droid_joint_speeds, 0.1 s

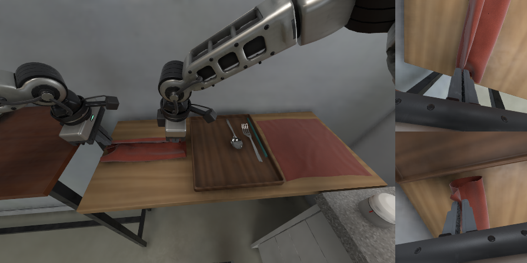R joints 119 4 -125 98 -75 49 -5, 436 35 62, 22 11 -97, -98 1 -22, 6. L joints 105 60 -109 115 -94 72 -35, 439 241 64, 21 -6 -98, -98 1 -21, 2. Torso joints 431. Base. Head -5 45. Camera 121 -7 396, 71 -6 -71, -9 -100 0

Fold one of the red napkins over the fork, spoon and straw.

[0.01, -0.03, -0.04, 0.07, -0.09, -0.04, 0.12, 0.96, -0.02, 0.07, -0.02, 0.09, -0.10, -0.04, 0.06, 0.97, 0.002, 0.000, 0.000, 0.00, 0.00, 0.00]
